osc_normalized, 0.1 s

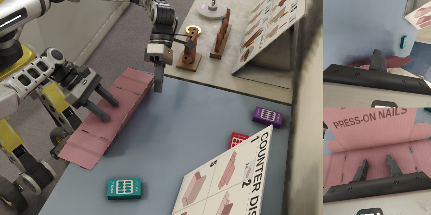R 421 41 17, 74 23 -63, 29 -96 0, 50. L 506 160 61, 37 -61 -70, 15 -71 69, 0. Base. Camera 922 -432 753, -38 57 -73, 81 58 3

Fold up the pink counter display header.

[0.000, 0.000, 0.000, 0.000, 0.000, 0.000, 0.09, -0.044, -0.017, 0.031, 0.000, 0.000, 0.000, 1.00, 0.000, 0.000, 0.000]
